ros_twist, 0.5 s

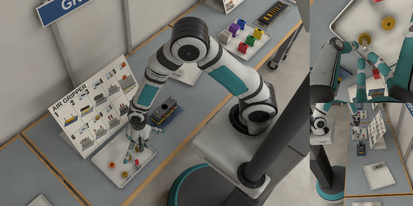R 399 244 58, 0 1 -100, 100 -8 0, 28, tips 0 -22 147, 113 -36 129, 13 17 147, -13 18 147, -111 -36 131. Base. Camera -55 656 1217, 38 -44 -81, -74 -67 1

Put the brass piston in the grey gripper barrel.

twist: {linear: {x: -0.011, y: 0.029, z: -0.003}, angular: {x: 0.00, y: 0.00, z: 0.00}}
gripper: {position: 0.028}
thumb: {thumb_x: 0.000, thumb_y: 0.000, thumb_z: 0.000}
index: {index_x: 0.000, index_y: 0.000, index_z: 0.000}
middle: {middle_x: 0.000, middle_y: 0.000, middle_z: 0.000}
ring: {ring_x: 0.000, ring_y: 0.000, ring_z: 0.000}
little: {little_x: 0.000, little_y: 0.000, little_z: 0.000}
cmd_vel: {linear: {x: 0.000, y: 0.000}, angular: {z: 0.000}}
